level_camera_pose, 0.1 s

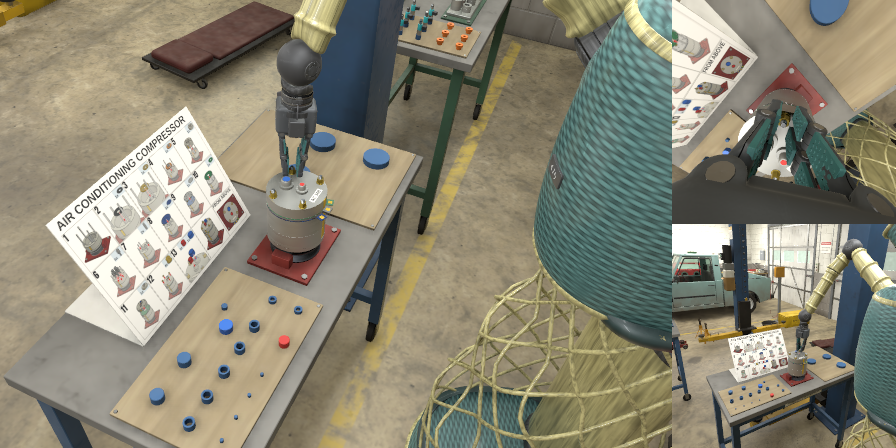R -39 797 1009, -3 100 -8, 99 4 10, 17. Camera 991, 5 69 72, 100 -7 0
R490699502497600492599504510017

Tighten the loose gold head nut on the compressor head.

R490699502497600491583508555023
